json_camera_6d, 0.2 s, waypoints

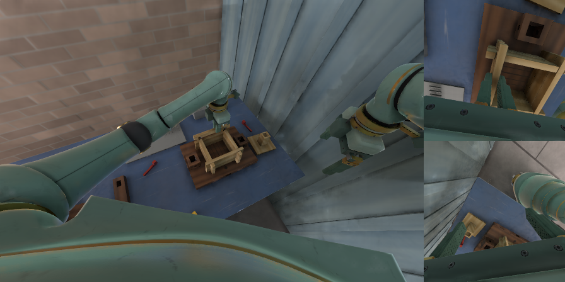R 328 31 401, 0 54 84, -34 79 -51, 110. L 21 -55 602, 0 55 83, 41 76 -51, 11. Base. Camera 615, 0 -55 -84
{"right": {"position": [0.328, 0.031, 0.401], "rotation": [0.942, 0.285, -0.180, -0.336, 0.790, -0.512], "gripper": 0.110}, "left": {"position": [0.021, -0.055, 0.602], "rotation": [0.911, -0.344, 0.227, 0.412, 0.758, -0.505], "gripper": 0.011}, "base": [0.000, 0.000, 0.000]}

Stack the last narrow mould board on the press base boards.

{"right": {"position": [0.328, 0.031, 0.402], "rotation": [0.942, 0.285, -0.180, -0.336, 0.791, -0.512], "gripper": 0.110}, "left": {"position": [0.022, -0.050, 0.610], "rotation": [0.907, -0.349, 0.235, 0.421, 0.762, -0.492], "gripper": 0.000}, "base": [0.000, 0.000, 0.000]}
